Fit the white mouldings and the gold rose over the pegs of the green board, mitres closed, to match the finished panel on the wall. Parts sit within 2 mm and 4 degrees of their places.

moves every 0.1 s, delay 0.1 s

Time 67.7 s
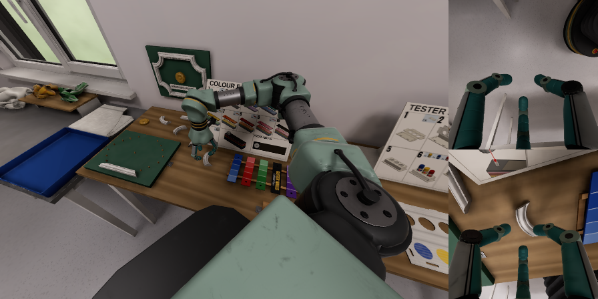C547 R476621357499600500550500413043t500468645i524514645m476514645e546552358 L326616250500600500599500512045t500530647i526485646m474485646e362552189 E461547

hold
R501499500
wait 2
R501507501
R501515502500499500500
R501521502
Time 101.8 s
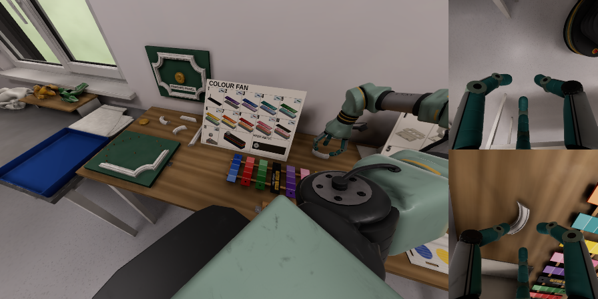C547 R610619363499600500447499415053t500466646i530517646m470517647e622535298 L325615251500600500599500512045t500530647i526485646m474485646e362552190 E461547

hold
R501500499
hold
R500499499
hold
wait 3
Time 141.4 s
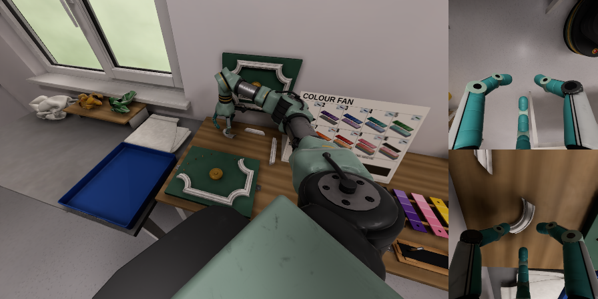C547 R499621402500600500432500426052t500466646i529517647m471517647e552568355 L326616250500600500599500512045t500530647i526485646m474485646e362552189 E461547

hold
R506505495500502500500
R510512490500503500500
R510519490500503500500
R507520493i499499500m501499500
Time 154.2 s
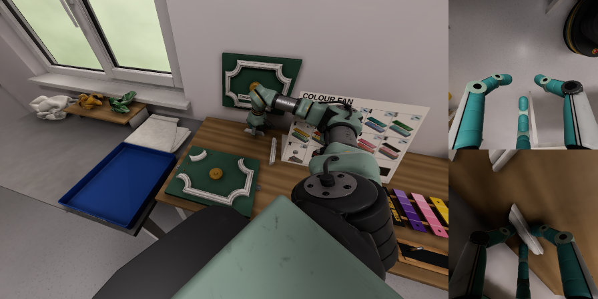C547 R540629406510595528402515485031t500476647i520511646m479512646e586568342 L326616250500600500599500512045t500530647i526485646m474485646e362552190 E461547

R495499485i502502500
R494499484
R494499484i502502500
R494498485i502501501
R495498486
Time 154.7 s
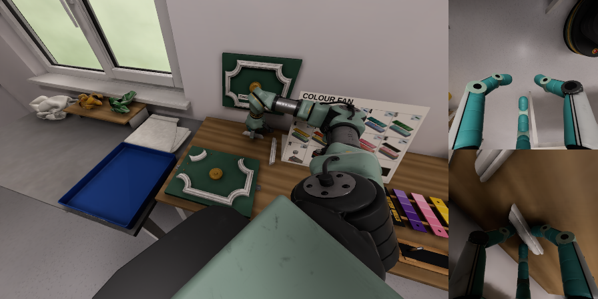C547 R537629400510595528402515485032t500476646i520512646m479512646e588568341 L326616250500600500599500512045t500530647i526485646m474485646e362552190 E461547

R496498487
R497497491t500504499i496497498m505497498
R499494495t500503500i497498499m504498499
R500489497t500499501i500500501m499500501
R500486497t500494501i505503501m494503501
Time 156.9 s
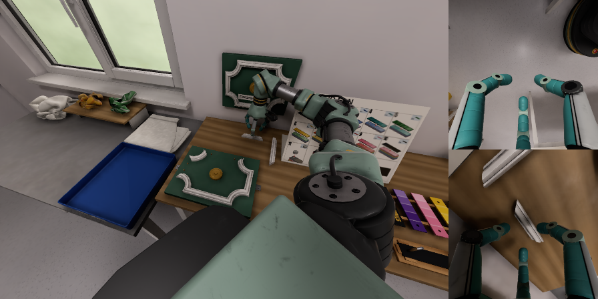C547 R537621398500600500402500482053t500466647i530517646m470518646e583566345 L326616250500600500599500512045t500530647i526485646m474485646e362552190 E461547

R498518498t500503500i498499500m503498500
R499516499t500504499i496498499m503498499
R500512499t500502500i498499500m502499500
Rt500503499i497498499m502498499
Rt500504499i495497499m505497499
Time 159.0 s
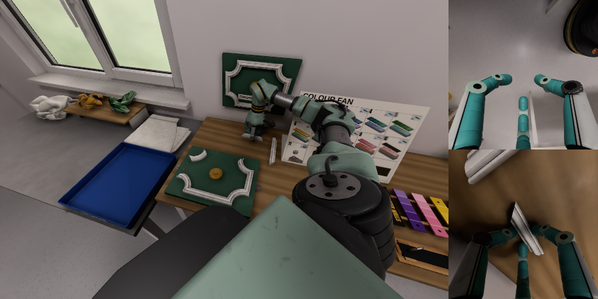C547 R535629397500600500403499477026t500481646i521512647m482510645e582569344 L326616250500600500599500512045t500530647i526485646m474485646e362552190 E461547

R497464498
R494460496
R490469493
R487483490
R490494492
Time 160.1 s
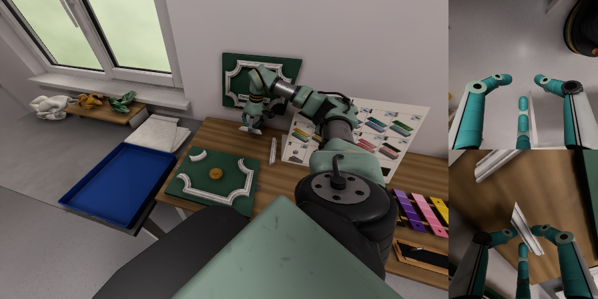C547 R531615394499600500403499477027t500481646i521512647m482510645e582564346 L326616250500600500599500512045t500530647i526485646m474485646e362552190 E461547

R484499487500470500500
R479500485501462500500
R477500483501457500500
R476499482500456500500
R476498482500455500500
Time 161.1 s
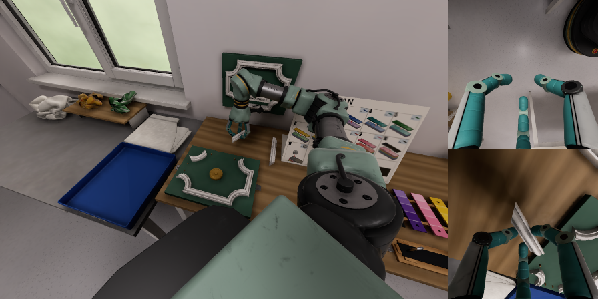C547 R515615383500600500471500404027t500481646i521512647m482510645e576563349 L326616250500600500599500512045t500530647i526485646m474485646e362552190 E461547

R477498483500456501500
R477499484500456500500
R478498484500456500500
R477498484500456500500
R477498484500455500500
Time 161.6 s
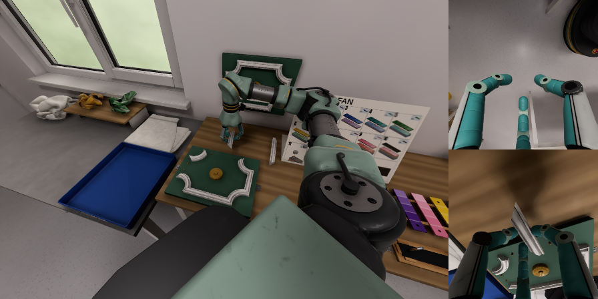C547 R503615376500600500543500410027t500481646i521512647m482510645e570561352 L326616250500600500599500512045t500530647i526485646m474485646e362552190 E461547

R477498484500455500500
R478498484501456500500
R478498484501456501500
R478499484500456501500
R477498484500456500500
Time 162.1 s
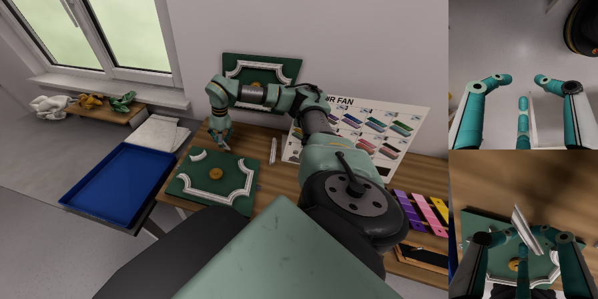C547 R493615369500600500591500457027t500481646i521512647m482510645e562559354 L326616250500600500599500512045t500530647i526485646m474485646e362552189 E461547

R477498483500456500500
R477498483500456500500
R478499482500456500500
R478499483500456501500
R479499483500456501500
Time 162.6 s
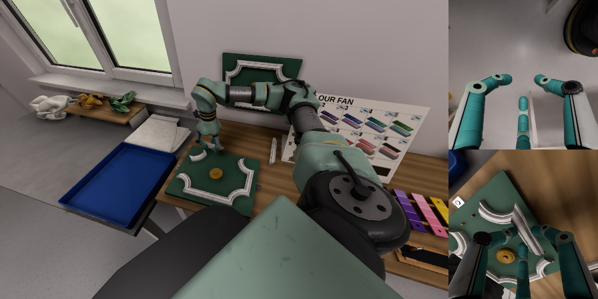C547 R484615362500600500599500517027t500481646i521512647m482510645e553557357 L326616250500600500599500512045t500530647i526485646m474485646e362552189 E461547

R480499483500456500500
R479499483500456500500
R477500483500455500500e472498502
R476500484500456500500
R475500484500456501500
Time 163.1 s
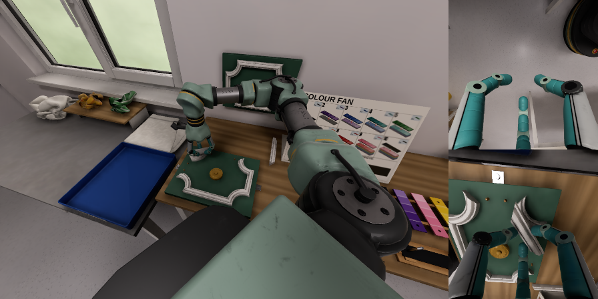C547 R473615354500600500561500579027t500481646i521512647m482510645e543554358 L326616250500600500599500512045t500530647i526485646m474485646e362552189 E461547

R476499484500456501500
R478499483500456501500
R479502484500458500500
R481506486501463500500
R487510491500474500500
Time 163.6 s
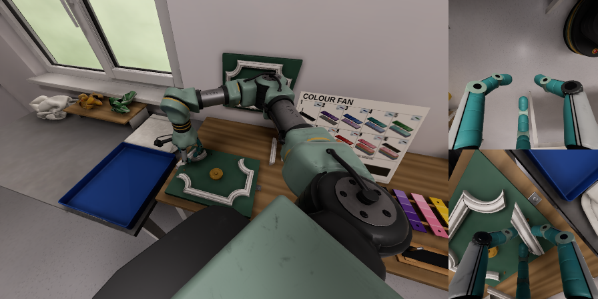C547 R462615348500600500498500600027t500481646i521512647m482510645e532552358 L326616250500600500599500512045t500530647i526485646m474485646e363552189 E461547

R493513495500485501500
R499510498
hold
R502500500500500500500
hold
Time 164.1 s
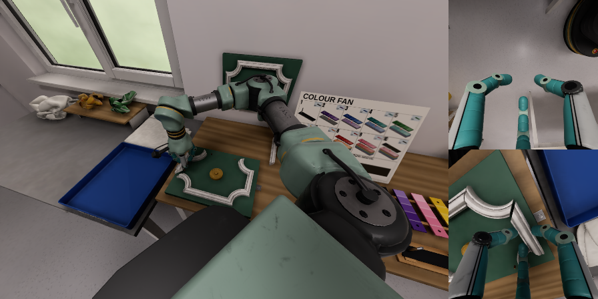C547 R458620345499600500474500597027t500481646i521512647m482510645e528553358 L326616250500600500599500512045t500530647i526485646m474485646e363552189 E461547

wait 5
R502499500
hold
hold
R502500499
R503501497
R503503497
R503505498500499500500
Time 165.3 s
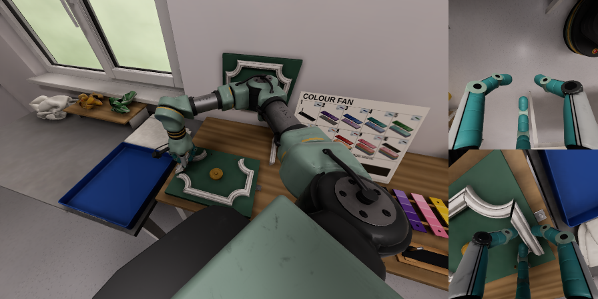C547 R458620345500600500474500597027t500481646i521512647m482510645e528553358 L326616250500600500599500512045t500530647i526485646m474485646e363552189 E461547

R503505499
R504505499
R503504499
R502504499
R501505499
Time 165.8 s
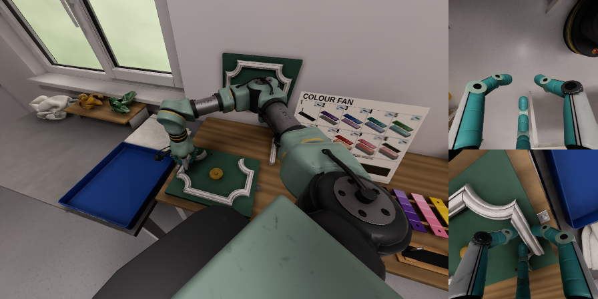C547 R459623344500600500473500596027t500481646i521512647m482510645e528554358 L326616250500600500599500512045t500530647i526485646m474485646e363552189 E461547

R501505500
R502504500
R502502500
R502501500
hold
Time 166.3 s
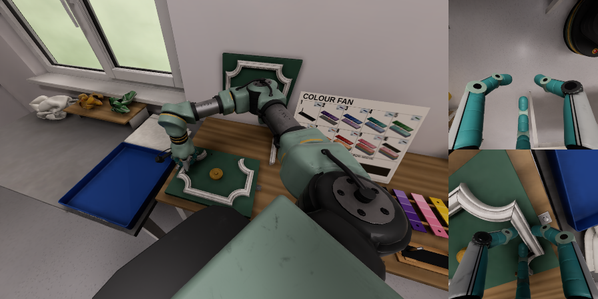C547 R459625344500600500473500596027t500481646i521512647m482511645e528556358 L326616250500600500599500512045t500530647i526485646m474485646e363552189 E461547

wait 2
Rt500501500i494496498m502501500
Rt500501500i498499499m501500500
Rt500499500i501500500m499500500
Rt500498500i502501500m498501500
Rt500496500i502502500m497502500
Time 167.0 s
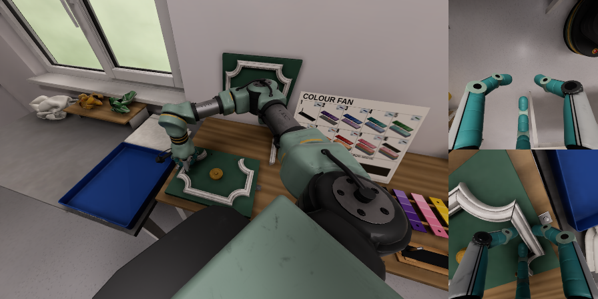C547 R460625344500600500473500596028t500481646i522513647m481510645e528556358 L326616250500600500599500512045t500530647i526485646m474485646e363552189 E461547

Rt500495500i503502500m496503500
Rt500492500i504503499m494504500
Ri503502500m496503501
Rt500496501i501500500
Rt500498501m499501501
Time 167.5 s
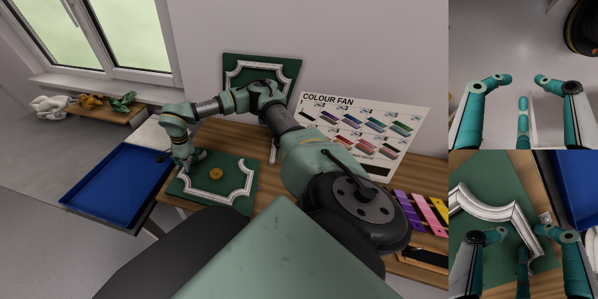C547 R460625344500600500473500596043t500471646i526515647m475515646e528556358 L326616250500600500599500512045t500530647i526485646m474485646e363552189 E461547

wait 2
R501496499
R501486500
R504475501500502500500
R519470505500511500500
R536473509500522500500t500501500i499499500
R552483514500532500500i499500500m501499500
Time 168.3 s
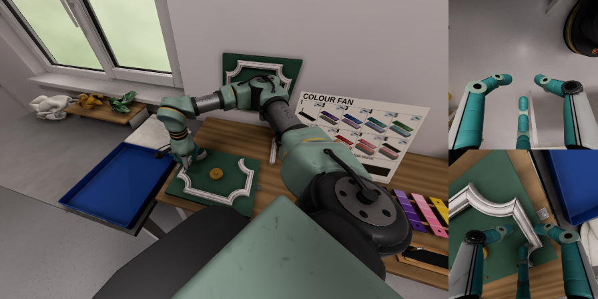C547 R461619345500600500477500597044t500470647i526515647m474515647e530552358 L326616250500600500599500512045t500530647i526485646m474485646e363552189 E461547

R559492517500538500500
R562498518500541500500t500501500i499500500m501499500
R563500519500542500500
R563500520500542500500t500504499i495497499m505498499
R562500521500541500500t500502500i498499500m502499500
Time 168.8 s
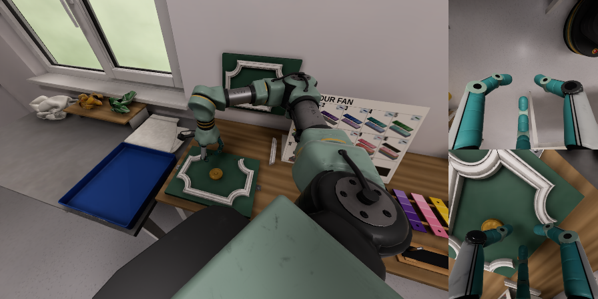C547 R485615352499600500532500595041t500472647i525514647m475514646e556552356 L326616250500600500599500512045t500530647i526485646m474485646e362552189 E461547

R561501520499541500500t500504499i496498499m504498499
R561501518499541500500t500500501i499500500m500500501
R561501517500542499500t500499500i501500500
R562502517500541499500t500499500i500499500m499500500
R562502517500541499500i500500501
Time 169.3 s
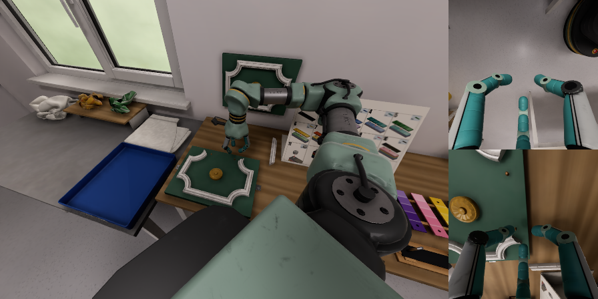C547 R509616360499600500578501563034t500475647i521513646m478513646e582553347 L326616250500600500599500512045t500530647i526485646m474485646e362552190 E461547

R563501517500541500500i499500500m501499500
R562499517500541500500t500504499i496498498m505497498
R560497518500539500500t500502500i499499500m501500500
R553498517500535500500t500502499i496498499m503499499
R544501514500529499500t500499501i502501501m498501501
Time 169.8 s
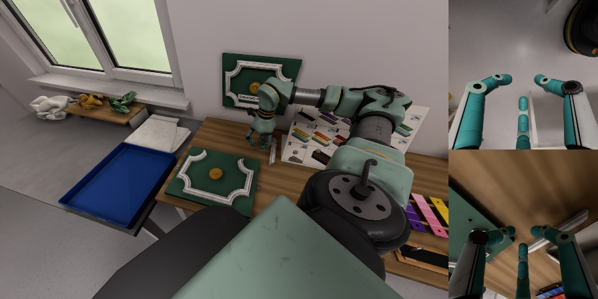C547 R539616369499600500600501498030t500477646i520511646m481511646e600552333 L326616250500600500599500512045t500530647i526485646m474485646e362552190 E461547

R530506510500519499500i501501501m499501501
R517510505500511499500
R507509501
hold
R500500499
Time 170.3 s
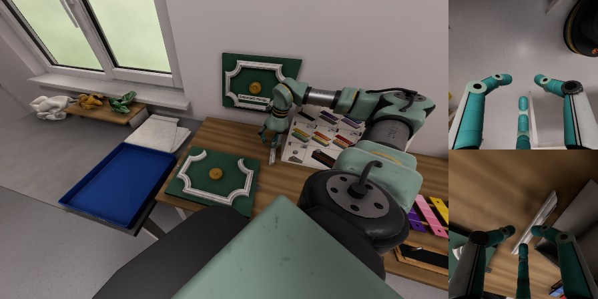C547 R552619373500600499595500470032t500476647i521512647m479512647e605551328 L325616251500600500599500512045t500530647i526485646m474485646e362552190 E461547

hold
hold
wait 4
R499499498
hold
hold
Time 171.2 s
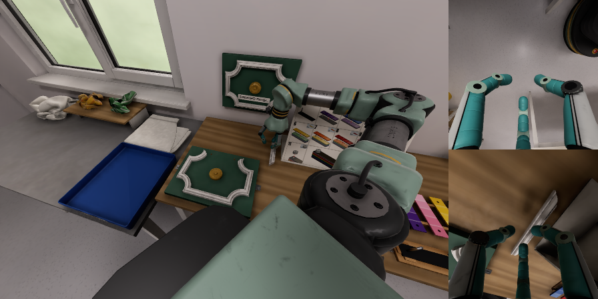C547 R551620373500600500595500470032t500476647i521512647m479512647e605551328 L325616250500600500599500512045t500530647i526485646m474485646e362552190 E461547

hold
R502500500499500495500
R503502500497500489500
R504504499496500485500
R504505498495500484500
R505505497495500484500
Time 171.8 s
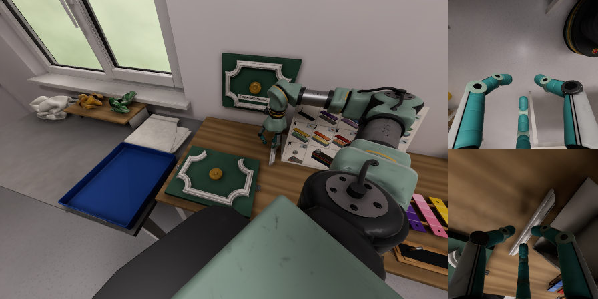C547 R552621373510599497595490470032t500476647i521512647m479512647e602552332 L325616250500600500599500512045t500530647i526485646m474485646e362552190 E461547

R505505497495500486500
R505505497497500490500
R505505497
R506508497
R506511497
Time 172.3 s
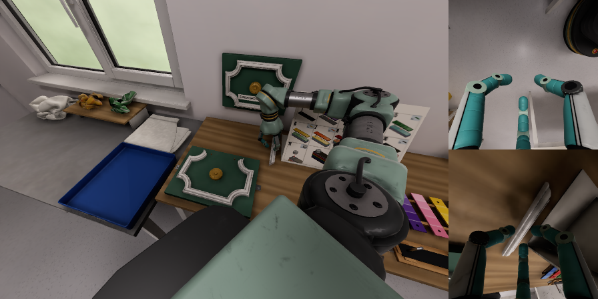C547 R555623372528596491591471471032t500476647i521512647m479512647e596554337 L326616250500600500599500512045t500530647i526485646m474485646e362552190 E461547

R505512498
R504510499
R502506499
R500503499
R499502499
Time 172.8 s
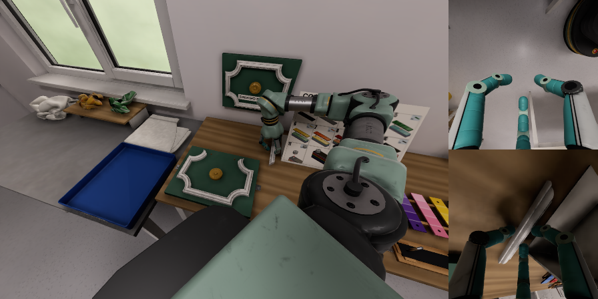C547 R557628372528596491591471471033t500476647i520513647m480513647e596555337 L326616250500600500599500512045t500530647i526485646m474485646e362552190 E461547

R497502500i501498500m499498500
R493500501
R489500503
R485499503
R484499503t500497501
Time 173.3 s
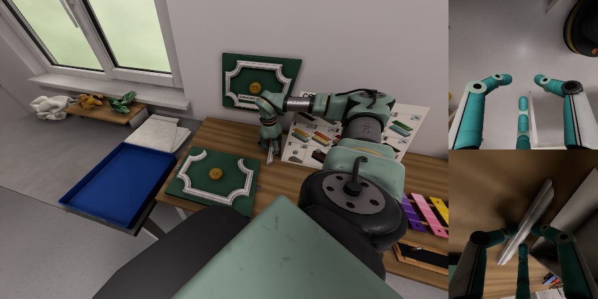C547 R555629372528596491591471471031t500478646i521512647m479512647e595556338 L326616250500600500599500512045t500530647i526485646m474485646e362552190 E461547

R484498503
R485498504
R490497503t500496501
R495494501
R498490500
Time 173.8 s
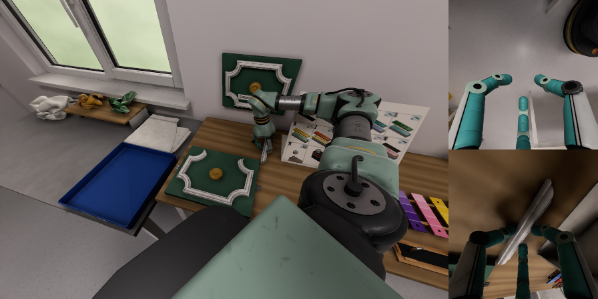C547 R548628374528596491591471471032t500476647i521512647m479512647e590557342 L326616250500600500599500512045t500530647i526485646m474485646e362552190 E461547

R498486500t500497500i503502500m497502500
R500487499501499502500t500498500
R504489498501500504500t500498500i503502500m497502500
R507491497503500508500t500497500i504503500m496503500
R508492497504500513500m497502500
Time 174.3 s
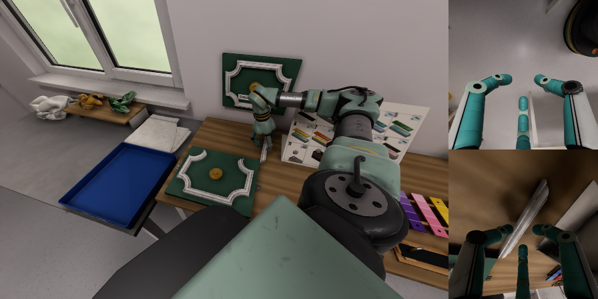C547 R547624374527596492592472471039t500472647i523513647m476513647e591555341 L326616250500600500599500512045t500530647i526485646m474485646e362552190 E461547

R509492497506500518500t500495500i505503500m495503500
R509492497506500521500
R507494498505500517500
hold
hold
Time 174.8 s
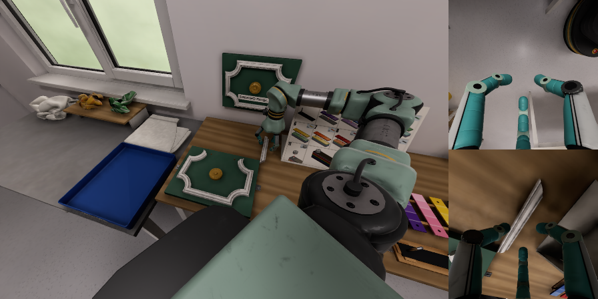C547 R550621373502600499595498470052t500466647i529517647m471517647e603552330 L325616250500600500599500512045t500530647i526485646m474485646e362552190 E461547

hold
R500499499
hold
hold
hold
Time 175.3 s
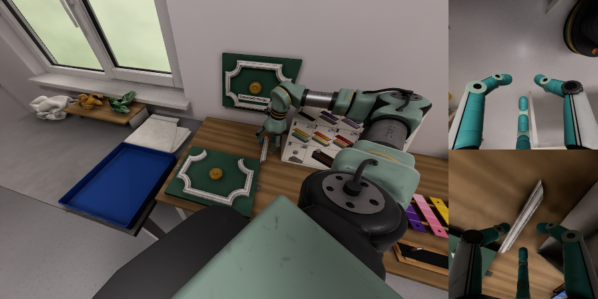C547 R550621373499600500595501470052t500466647i530517647m470517647e605551329 L326616250500600500599500512045t500530647i526485646m474485646e362552190 E461547

hold
R499506500
R497514500
R497519499
R497517499t500502500i499499500m501500500
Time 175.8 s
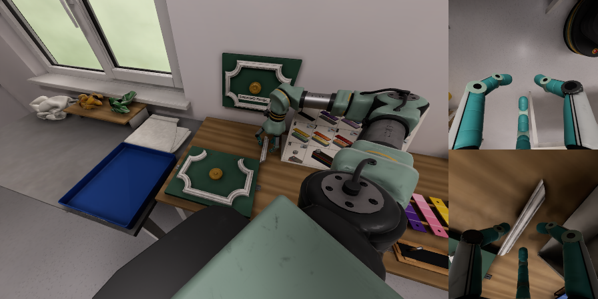C547 R550624374499600500595501470052t500466647i530517647m470517647e604552329 L325616250500600500599500512045t500530647i526485646m474485646e362552190 E461547

R499513498t500505498i494497498m505497498
R499509498t500502500i498499500m502499500
hold
R500502499
hold
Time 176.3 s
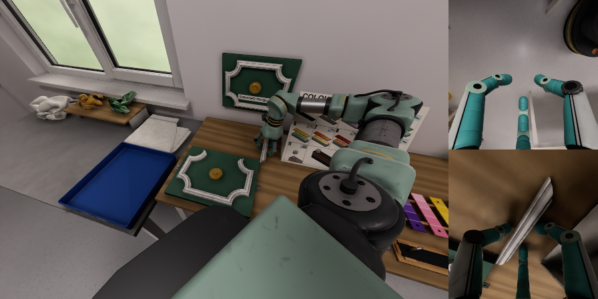C547 R549630373499600500595501470047t500469647i527516647m472516647e603553331 L326616250500600500599500512045t500530647i526485646m474485646e362552190 E461547

Rt500505500i496498500m504498500
Rt500513500i489494500m510494500
R501498499t500513500i489494500m511494500
Rt500513500i489493500m511494500
Rt500503498i498497498m502498499
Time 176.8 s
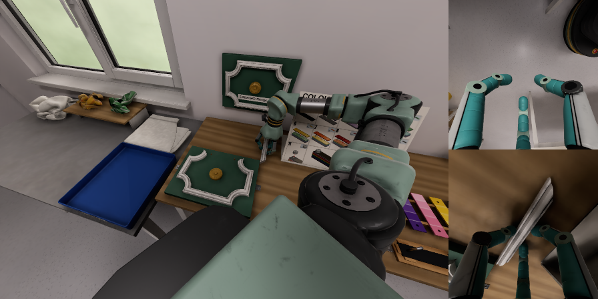C547 R549630373499600500595501470029t500478648i519512648m481512647e603553331 L326616250500600500599500512045t500530647i526485646m474485646e362552190 E461547

Rt500505496i495495496m504496496
hold
Ri497496498m502497498
Rm501497499
hold
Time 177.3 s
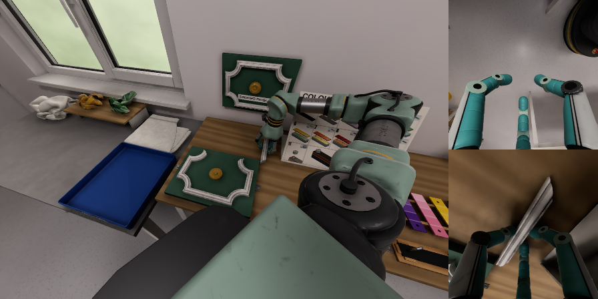C547 R549630373499600500595501470026t500477647i516511646m484512645e603553330 L325616250500600500599500512045t500530647i526485646m474485646e362552190 E461547

hold
R500498499
R500495499
R501485499
R501473499
R497463497
R492460495
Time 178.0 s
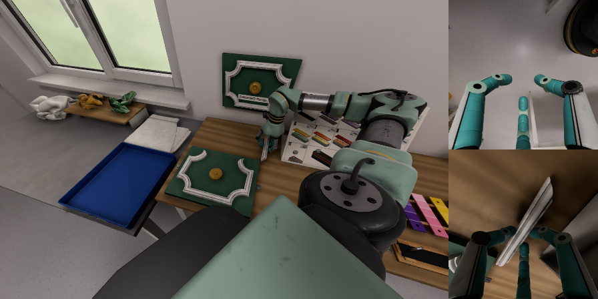C547 R549624373499600500595501470026t500477647i516511646m484512645e604552330 L326616250500600500599500512045t500530647i526485646m474485646e362552190 E461547

R487471494
R484484494
R488496495
hold
hold
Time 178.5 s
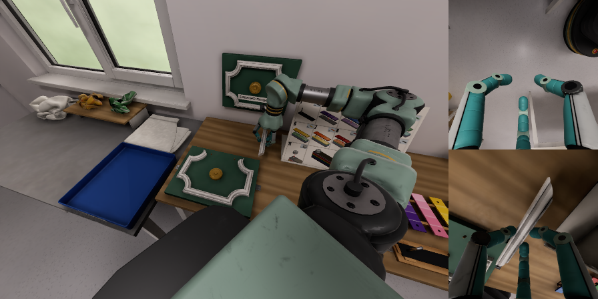C547 R544615371499600500596501470026t500477647i516511646m484512645e602552331 L325616250500600500599500512045t500530647i526485646m474485646e362552190 E461547

hold
hold
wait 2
R493498498500507500500
R485498497500515500500
R473498493500525500500
